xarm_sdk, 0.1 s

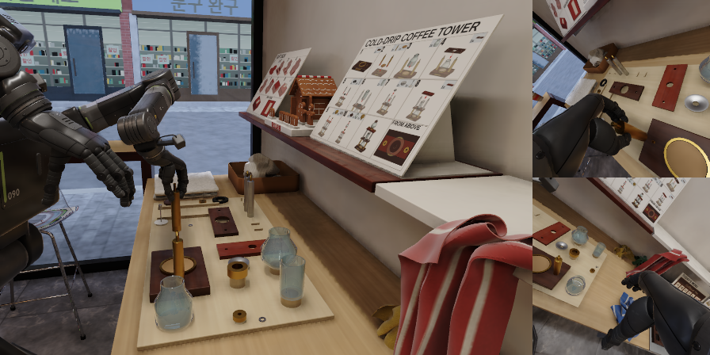R 361 -243 1095, 0 0 -100, 99 17 0, 96, tips 15 -12 123, 21 106 124, 4 106 125, -13 107 122, -28 104 102. L 389 151 966, 1 1 -100, -37 -93 -1, 17, tips 16 -30 124, 24 -62 125, 6 -63 125, -10 -43 56, -22 -42 51. Base. Camera 642 -770 1281, 0 96 -27, 100 1 2
right.set_servo_cartesian([360.7, -242.8, 1094.8, 179.8, -0.2, 99.8])
right.set_gripper_position(850)
right.move_thumb(15.0, -12.0, 123.1)
right.move_index(21.1, 105.7, 124.2)
right.move_middle(4.0, 106.2, 125.3)
right.move_ring(-12.5, 106.7, 121.6)
right.move_little(-28.1, 104.4, 102.2)
left.set_servo_cartesian([389.3, 151.1, 966.0, -179.5, -0.2, -21.8])
left.set_gripper_position(155)
left.move_thumb(15.5, -29.9, 124.1)
left.move_index(23.5, -62.0, 125.2)
left.move_middle(6.4, -62.7, 124.7)
left.move_ring(-10.2, -42.6, 56.0)
left.move_little(-22.0, -41.9, 50.6)
base.move(0.0, 0.0, 0.0)

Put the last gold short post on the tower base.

right.set_servo_cartesian([360.4, -242.8, 1095.0, 179.7, -0.2, 99.8])
right.move_thumb(14.9, -11.9, 123.1)
left.set_servo_cartesian([387.7, 137.0, 938.4, -180.1, 0.2, -20.1])
left.set_gripper_position(26)
left.move_thumb(17.3, -45.2, 119.8)
left.move_index(22.6, -53.8, 123.0)
left.move_middle(6.1, -55.9, 122.0)
left.move_ring(-10.6, -42.1, 55.9)
left.move_little(-21.7, -41.9, 50.5)
base.move(0.1, -0.1, 0.0)
